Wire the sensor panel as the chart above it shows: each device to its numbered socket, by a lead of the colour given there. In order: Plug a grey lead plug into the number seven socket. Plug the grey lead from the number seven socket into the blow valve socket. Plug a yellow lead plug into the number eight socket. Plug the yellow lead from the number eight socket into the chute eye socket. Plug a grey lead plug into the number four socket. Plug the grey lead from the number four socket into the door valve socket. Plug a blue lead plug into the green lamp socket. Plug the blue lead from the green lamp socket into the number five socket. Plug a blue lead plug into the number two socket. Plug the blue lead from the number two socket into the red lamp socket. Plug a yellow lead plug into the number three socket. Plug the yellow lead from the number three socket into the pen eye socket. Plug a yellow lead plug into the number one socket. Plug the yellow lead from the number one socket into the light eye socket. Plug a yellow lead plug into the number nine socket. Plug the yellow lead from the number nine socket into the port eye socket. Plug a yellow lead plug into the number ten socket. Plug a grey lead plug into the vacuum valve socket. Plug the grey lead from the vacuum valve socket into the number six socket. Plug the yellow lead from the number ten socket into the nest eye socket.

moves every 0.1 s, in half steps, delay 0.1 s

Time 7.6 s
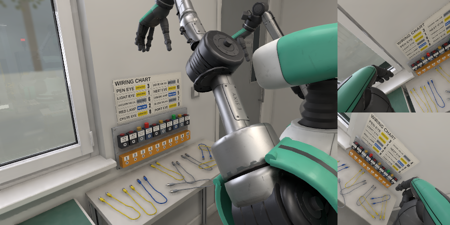C515 R576512499507600502428504570072t515488623i515605624m506544574r490540567l479539560e630532459 L489496441497600502572503431096t515512623i521394624m504394625r487393622l472396602e523506363

R521560515505500478500
R523568513505500474500
R527576512506498470500
R531582510506496468500
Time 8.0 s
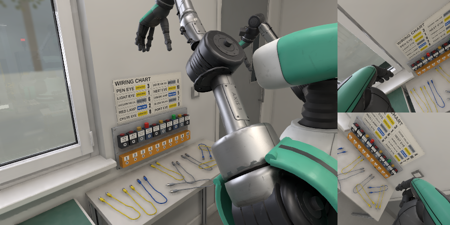C515 R581525503523597506429512570072t515488623i515605624m506544574r490540567l479539560e635539459 L489496441497600502572503431096t515512623i521394624m504394625r487393622l472396602e523506363

R538588504504494466500e534542496
R542594498504494462500e539544492
R540602494504492460500e541540486
R522616493504486458500
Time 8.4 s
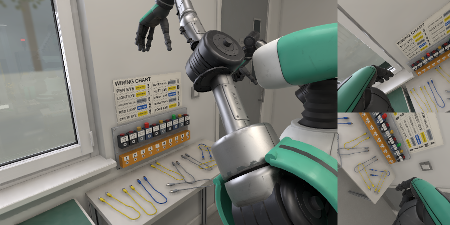C515 R590544504546588511432527568072t515488623i515605624m506544574r490540567l479539560e643547458 L489496441497600502572503431096t515512623i521394624m504394625r487393622l472396602e523506363

R486640495502482462500 Le508502504
R436672494500476470500
R395706484495472482500
R374738461490466493500
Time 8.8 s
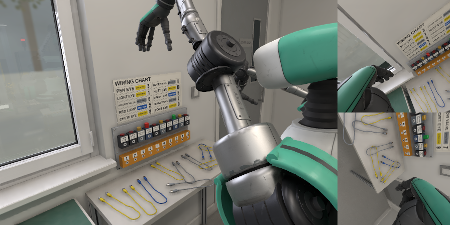C515 R588574503567572521433545560072t515488623i515605624m506544574r490540567l479539560e647554457 L490496441497600502572503431096t515512623i521394624m504394625r487393622l472396602e524506363

R379742443490462503500e449548521
R397706450499456512500e461540514
R409644485517452521500e476532507 Le504500500
R411586519530444528500e488524501
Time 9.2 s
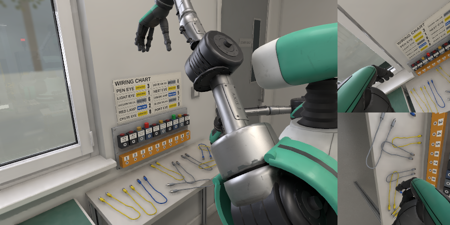C515 R563623495560572535421548538072t515488623i515605624m506544574r490540567l479539560e636564462 L489496441497600502572503431096t515512623i521394624m504394625r487393622l472396602e523506363

R408542539540436528500e496514500
R406516537547428525500e498508500
R407500521547422521500e500506500
R412490503547418515500e502504498 Le506502502
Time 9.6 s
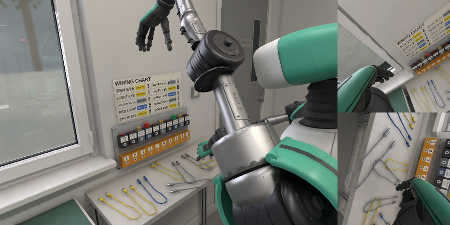C515 R542635502523564573404527507072t515488623i515605624m506544574r490540567l479539560e633568462 L489496441497600502572503431096t515512623i521394624m504394625r487393622l472396602e523506363

R421480488550416509500e502502500
R431472478552416503500e504496500 Le506502502
R445470473554418495500e506492500
R460476466555420489500e506490500 Le504502502
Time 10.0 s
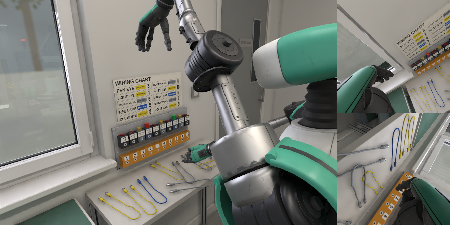C515 R523631500469534589413528459072t515488623i515605624m506544574r490540567l479539560e633568462 L489496441497600502572503431096t515512623i521394624m504394625r487393622l472396602e523506363

R474490458555420483500e508490498
R489502453553424477500e506490500 Le504500500
R503512452548430473500e506488500
R511514455544436472500e506484500
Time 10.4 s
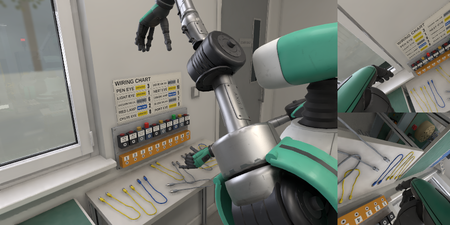C515 R515629489425510565452559435072t515488623i515605624m506544574r490540567l479539560e635566462 L489496441497600502572503431096t515512623i521394624m504394625r487393622l472396602e524506363

R522520461544440466500e504482500
R528518470540448466500e504482500
R533520480538456464500e504482500
R539526486538460462500e502484500
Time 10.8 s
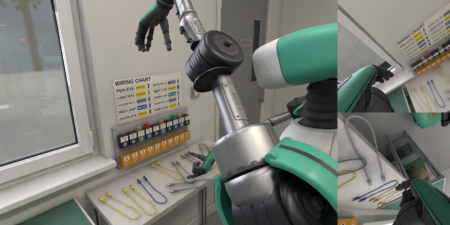C515 R519634478406515531495583445072t515488623i515605624m506544574r490540567l479539560e636563462 L489496441497600502572503431096t515512623i521394624m504394625r487393622l472396602e523506363

R547534491541462456500e498486502
R556540495543462450500e496490502
R564544500543460446500e492494504
R568542508543462444500e488496505 Le508502502
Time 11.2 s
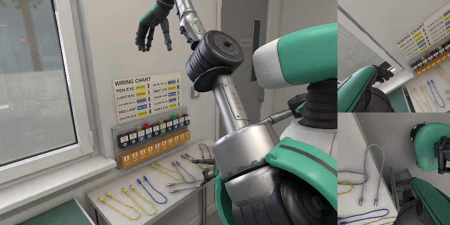C515 R530643474409539510536590476072t515488623i515605624m506544574r490540567l479539560e636561462 L489496441497600502572503431096t515512623i521394624m504394625r487393622l472396602e523506363

R565532518543468444500e484500505
R561520527543472448500e484500505
R554508533543476452500e484500505
R548494537543480456500e486500505
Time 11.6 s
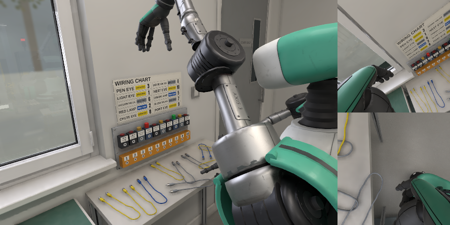C515 R545652477429570506570570515072t515488623i515605624m506544574r490540567l479539560e634560462 L489496441497600502572503431096t515512623i521394624m504394625r487393622l472396602e524506363

R542484538540484462500e488502503
R536478538538488466500e488502503
R528474538536490470500e486500503
R522470535533492476500e488500503
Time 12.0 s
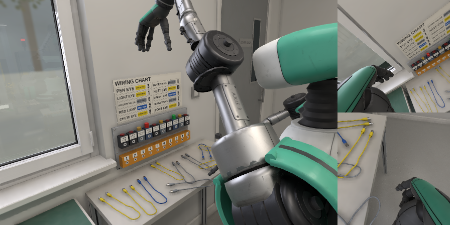C515 R556651484450584520582539542072t515488623i515605624m506544574r490540567l479539560e632561463 L489496441497600502572503431096t515512623i521394624m504394625r487393622l472396602e523506363

R516468531531494480500e490500503
R515468525529496482500e490502503
R511472521525498485500e492502502 Le508502502
R509476517521498489500e494502502
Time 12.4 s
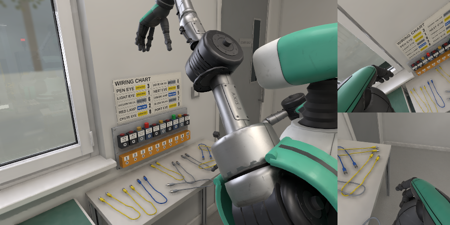C515 R561645492462585537584515553072t515488623i515605624m506544574r490540567l479539560e631561463 L489496441497600502572503431096t515512623i521394624m504394625r487393622l472396602e523506363

R507480512517498491500e494502502
R506484508512500493500 Le502502502
R502490504508500496500
hold
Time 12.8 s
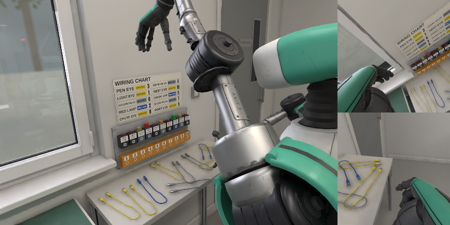C515 R563640495468582547584502555072t515488623i515605624m506544574r490540567l479539560e630561464 L489496441497600502572503431096t515512623i521394624m504394625r487393622l472396602e523506363

R500498500
hold
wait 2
B503499501
B507496502
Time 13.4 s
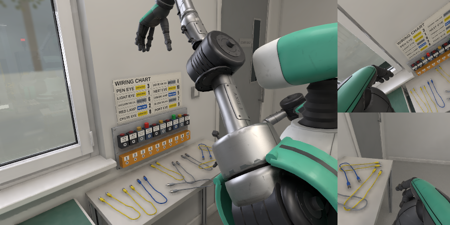C515 R563640495468582548584501555072t515488623i515605624m506544574r490540567l479539560e630561464 L489496441497600502572503431096t515512623i521394624m504394625r487393622l472396602e524506363

B513493503
B519490505
B524487506
B528485507
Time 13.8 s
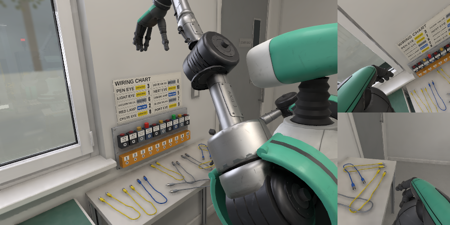C515 R559639502467581548583501556072t515488623i515605624m506544574r490540567l479539560e627561470 L486495446497600502573504431096t515512623i521394624m504394625r487393622l472396602e522506368

B532483508
B536481510
B538480510
B540479510
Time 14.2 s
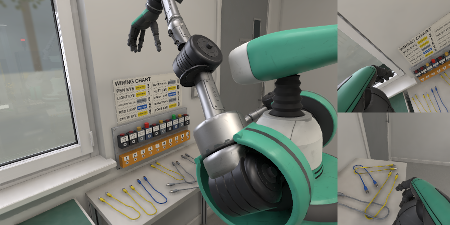C515 R550639517466581547582501558072t515488623i515605624m506544574r490540567l479539560e619561485 L478495459497600502575503433096t515512623i521394624m504394625r487393622l472396602e516506382

B541478511
B541478511
B540479510
B539480510
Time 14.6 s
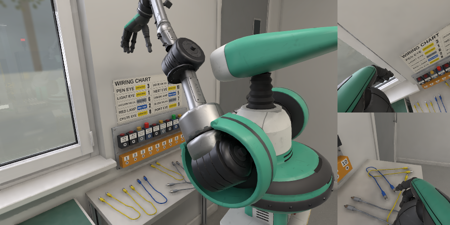C515 R538640535465582546580501560072t515488623i515605624m506544574r490540567l479539560e608561505 L468496476497600502577503436096t515512623i521394624m504394625r487393622l472396602e509506398

B537481510
B533483509
B529485507
B525487506
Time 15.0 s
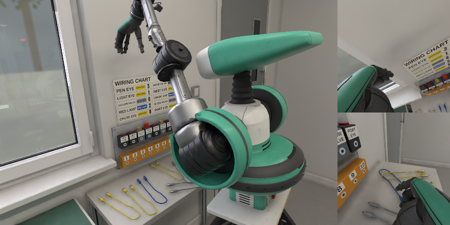C515 R527640550464582545578501562072t515488623i515605624m506544574r490540567l479539560e598561523 L459496489497600501578503438096t515512623i521394624m504394625r487393622l472396602e502506413

B520489505
B514492504
B508496502
hold
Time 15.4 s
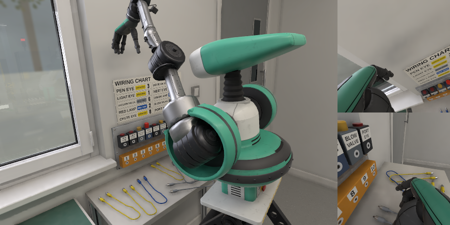C515 R522640558463582544577501564072t515488623i515605624m506544574r490540567l479539560e592561533 L454496496497600501579503439096t515512623i521394624m504394625r487393622l472396602e498506421

hold
hold
hold
hold
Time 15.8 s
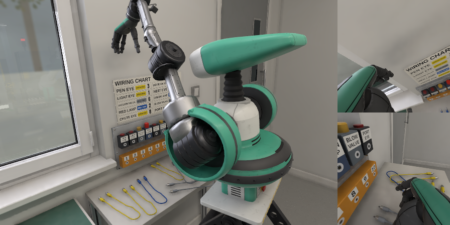C515 R522639557463582544577501564072t515488623i515605624m506544574r490540567l479539560e591561533 L455495495497600502579503439096t515512623i521394624m504394625r487393622l472396602e497506422

hold
hold
hold
hold
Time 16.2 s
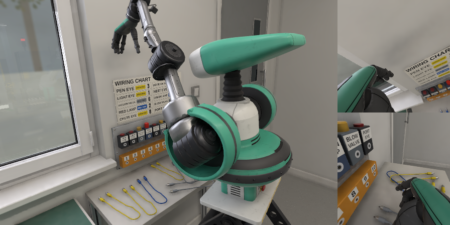C515 R522640557463582544577501564072t515488623i515605624m506544574r490540567l479539560e591561533 L454496496497600502579503439096t515512623i521394624m504394625r487393622l472396602e497506422

hold
hold
hold
hold
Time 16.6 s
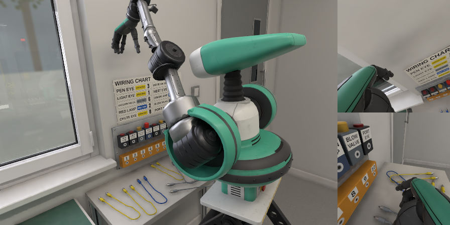C515 R522640557463582544577501564072t515488623i515605624m506544574r490540567l479539560e591561533 L454496495497600502579503439096t515512623i521394624m504394625r487393622l472396602e497506422

hold
hold
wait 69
R498504502t500505502i500489502
R496508506t500510502i500484502
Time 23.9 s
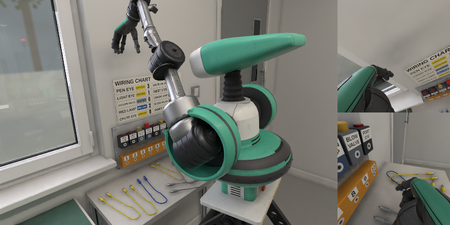C515 R522640557463582544577501564072t515488623i515605624m506544574r490540567l479539560e591561533 L454496495497600502579503439096t515512623i521394624m504394625r487393622l472396602e497506422

R493514510t500511501i500484501
R493518512t500512500i500489500
R491522514t500510500i500489500
R487526515t500511500i500488500
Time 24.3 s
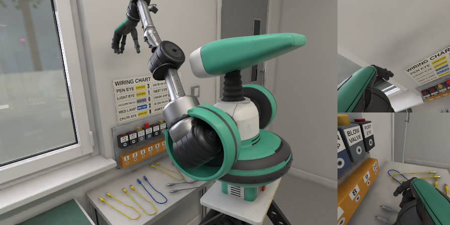C515 R521643560463582544577501563048t515502625i515586625m506544574r490540567l479539560e589562533 L454496495497600502579503439096t515512623i521394624m504394625r487393622l472396602e497506422

R489530513t500511500i500489500
R489530509500502500500t500510500i500488500
R492528508t500510500i500495500
R492528506t500509500i500494500
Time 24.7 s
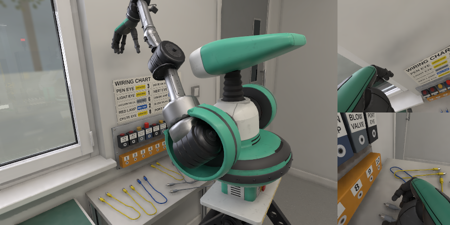C515 R518650562463582545578501563028t515514625i515572626m506544574r490540567l479539560e585564534 L454496495497600502579503439096t515512623i521394624m504394625r487393622l472396602e497506422

R496528506t500510500i500496500
R498528504t500502499i500493499r500501499
R500526504t501515496i502481495m500500498r500501498l500501498
R500524502t500503500i500499500m500500501r500501500l500500499
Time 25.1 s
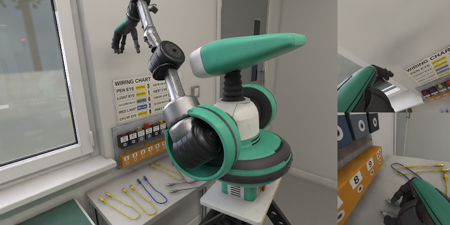C515 R517656564463582545578501563016t515523624i515566625m506543574r490540566l479539560e581567533 L454496495497600502579503439096t515512623i521394624m504394625r487393622l472396602e497506422

R500518500t501509498i501494498m500500499r500500499
R498514500t499497501i498510502m500500501r500500501l500500501
Rt499497501i499506501
hold
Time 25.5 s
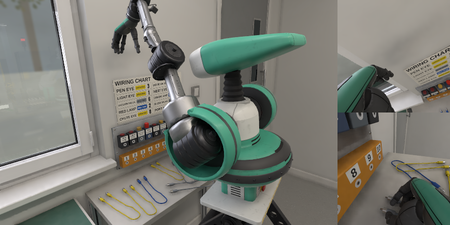C515 R517660564463582545578501563008t516530623i516562624m506544574r490540566l478539559e579569533 L454496495497600502579503439096t515512623i521394624m504394625r487393622l472396602e497506422

hold
Rl501500500
hold
R502500500
R502502500
R502504498
R500504498
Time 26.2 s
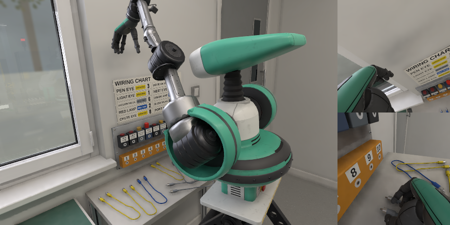C515 R517660564463582545578501563014t515526624i515566625m506544574r490540566l479539560e579569533 L454496495497600502579503439096t515512623i521394624m504394625r487393622l472396602e497506422

R500506498500500498500
R500508498
R502508496
R500508498
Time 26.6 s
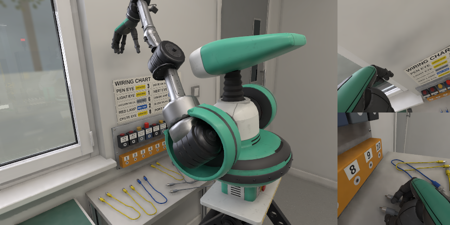C515 R517662564464582545578500563014t515526624i515566625m506544574r490540566l479539560e578570533 L454496495497600502579503439096t515512623i521394624m504394625r487393622l472396602e497506422

R500508500
R500508500
R500506500
R500506500
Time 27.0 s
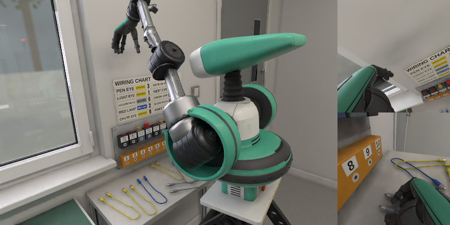C515 R517663563464582545578500563014t515526624i515566625m506544574r490540566l479539560e577571533 L454496495497600502579503439096t515512623i521394624m504394625r487393622l472396602e497506422

R500506500
R502506498
R502504498
hold
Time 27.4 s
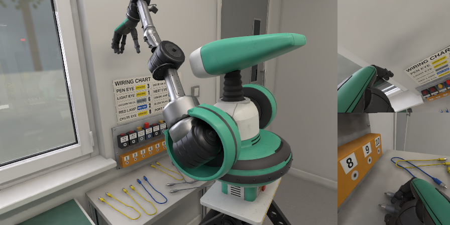C515 R517665563464582545578500563013t515526624i515566625m506544574r490540566l479539560e577572532 L454496495497600502579503439096t515512623i521394624m504394625r487393622l472396602e497506422

R500500500t499501500
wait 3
Rt498500500
hold
Rt499505500i500497500
R500500500t499506500i500496500
Ri500496500
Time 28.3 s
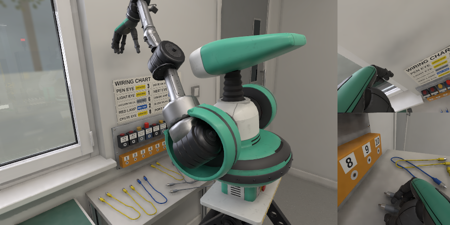C515 R517665563464582545578500563013t516527625i515566625m506544574r490540566l479539560e577572532 L454496495497600502579503439096t515512623i521394624m504394625r487393622l472396602e497506422

Rt499506499i500496500
Rt499505499i500496500
Rt499505500i500496500
Rt499499500
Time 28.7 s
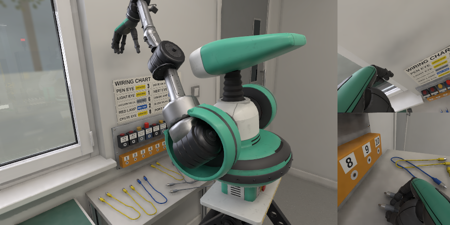C515 R517665563464582545578500563003t516534624i515561625m506543574r490540566l479539560e577572532 L454496495497600502579503439096t515512623i521394624m504394625r487393622l472396602e497506422

Rt500505498i501494498m500500499r500500499l500500499
Rt501513495i503486495m500500497r500500497l500500497
Rt502521492i504481492
Rt501515495i502487495m500500497r500500497
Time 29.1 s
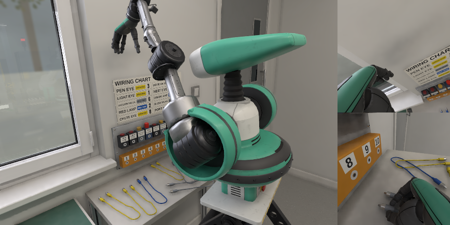C515 R517665563464582545578500563001t516535624i516558625m506544573r490540565l479539558e577572532 L454496495497600502579503439096t515512623i521394624m504394625r487393622l472396602e497506422

Rt501508498i500493498m500500497r500500497l501501498
Rt501507498m500500497l501501498
Rm500500497r500500497l501501498
Rm500500497r500500497l500500498
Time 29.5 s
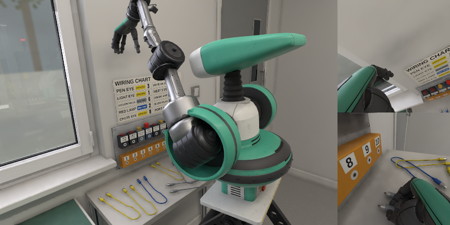C515 R517665563464582545578500563001t515536624i516559625m506544569r490540562l479540555e577572532 L454496495497600502579503439096t515512623i521394624m504394625r487393622l472396602e497506422

R500498500
R500494500m500500497r500501497l500500498
R500490500
R500484500m500500497l500501498
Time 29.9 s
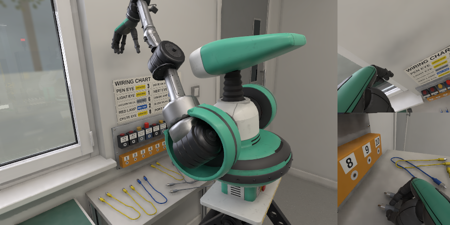C515 R517664563464582545578500563001t515536624i516559625m506544566r490540559l479540553e577572532 L454496495497600502579503439096t515512623i521394624m504394625r487393622l472396602e497506422

R502480500
R502478500t502507498m500501498r500501499
R498478500
R494474498498500500500
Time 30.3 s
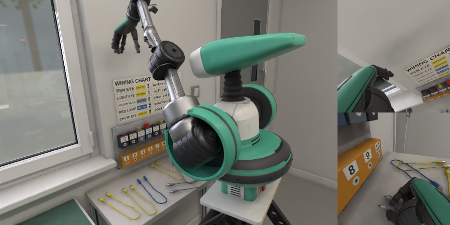C515 R518660563464582545578500563001t515536624i516559625m506544563r490541557l478541551e579570533 L454496495497600502579503439096t515512623i521394624m504394625r487393622l472396602e497506422

R492472496498502498500t501509498i501491497r499501499
R488472491498502498500
R485472489498502498500
R483472487498502498500
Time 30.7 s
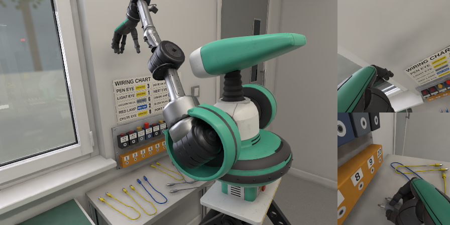C515 R516655562465583544578500562001t516536624i516559625m506545563r490542556l478541551e580568533 L454496495497600502579503439096t515512623i521394624m504394625r487393622l472396602e497506422

R483474485498502500500
R481474487498502500500
R479476489498502498500
R481478489498504498500
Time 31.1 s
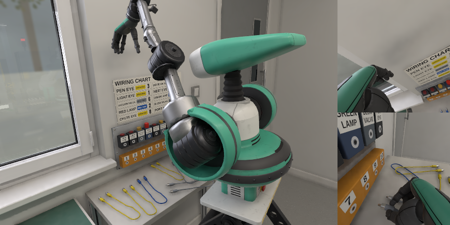C515 R512649559466584543579501561001t516536624i516559625m506545563r490543556l478541551e578566533 L454496495497600502579503439096t515512623i521394624m504394625r487393622l472396602e497506422

R481480489
R482480491
R484484497498500500500
R486486499
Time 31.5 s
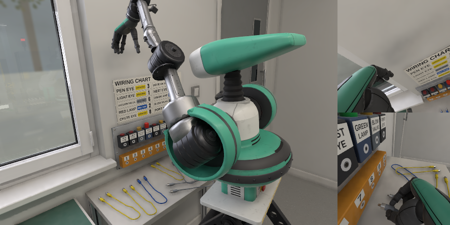C515 R508645557468584543580500560001t516536624i516559625m506545563r490543556l478541551e575565533 L454496495497600502579503439096t515512623i521394624m504394625r487393622l472396602e497506422

R486490501
R488492501
R492494502
hold
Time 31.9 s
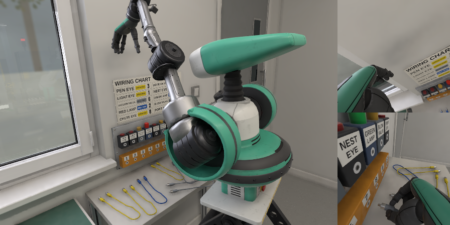C515 R505643557468585542580501559001t516536624i516559625m506545563r490543556l478541551e573564533 L454496495497600502579503439096t515512623i521394624m504394625r487393622l472396602e497506422

hold
hold
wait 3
R498498502500498498500
R498498504
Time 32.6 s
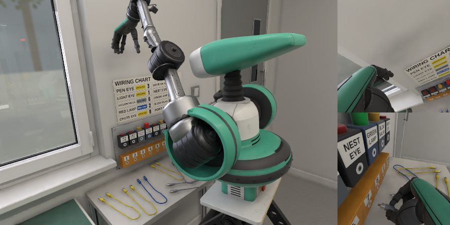C515 R505642558468585542580501560001t516536624i516559625m506545563r490543556l478541551e573564533 L454496495497600502579503439096t515512623i521394624m504394625r487393622l472396602e497506422

R498498504
R498500504498498500500
R496498504498496498500
R496498504498496498500
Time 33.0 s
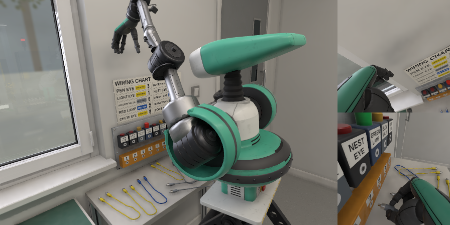C515 R504642559468585541579500561001t516536624i516559625m506545563r490543556l478541551e572564533 L454496495497600502579503439096t515512623i521394624m504394625r487393622l472396602e497506422

R496498504500496498500
R496498506500496498500
R496500506498496500500
R496500504498496500500
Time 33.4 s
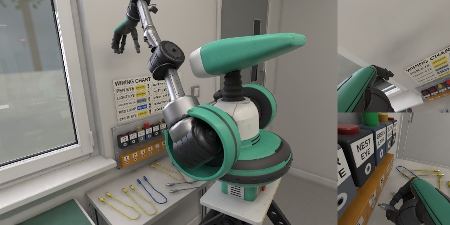C515 R503642560468586540577499563001t516536624i516559625m506545563r490543556l478541551e572564533 L454496495497600502579503439096t515512623i521394624m504394625r487393622l472396602e497506422

R498498504
R496498504
R496498504
R496500504
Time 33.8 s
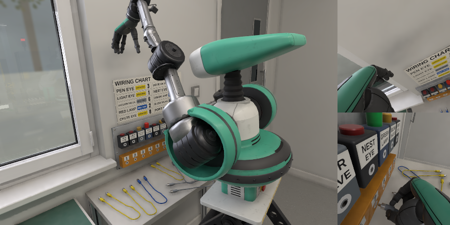C515 R502642560468586539577500564001t516536624i516559625m506545563r490543556l478541551e572563533 L454496495497600502579503439096t515512623i521394624m504394625r487393622l472396602e497506422

R496500504
R496500504
R496500506
R496500506t500508497i501491497
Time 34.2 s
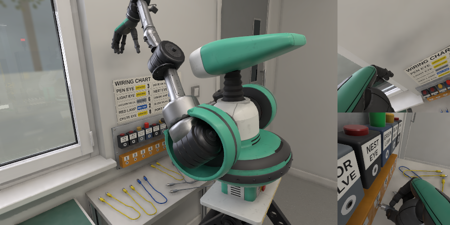C515 R501642561468586539577500564000t517540623i517553624m506545562r490543556l478541551e571564533 L454496495497600502579503439096t515512623i521394624m504394625r487393622l472396602e497506422

R496500504t500506498i501494498
R496500504t498496502i499505502m500499506r500499504l501499504
R502498498t499499502i500501502m500499512r500498510l501498508
Rt499501501
